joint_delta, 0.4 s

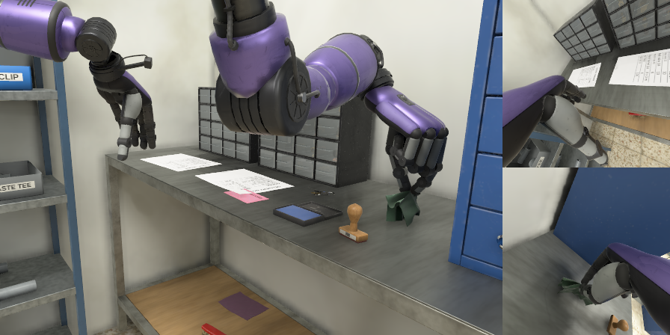R joints 21 10 24 82 -37 -109 92, 586 -783 968, 2 0 -100, -63 -78 -1, 0, tips 27 73 215, 28 97 217, 12 79 110, -18 75 98, -39 74 89. L joints 63 13 -92 87 25 -75 85, 764 -25 1007, 0 0 -100, -100 0 0, 168, tips 26 19 216, 37 -182 218, 7 -183 219, -22 -184 213, -49 -181 180. Torso joints 796. Camera -349 -502 1207, 97 11 -22, 11 -99 1

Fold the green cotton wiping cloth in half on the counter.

R517499491512488470486500t501515495i502486495m500500500r500501500l501499500 L500500500500500500500500
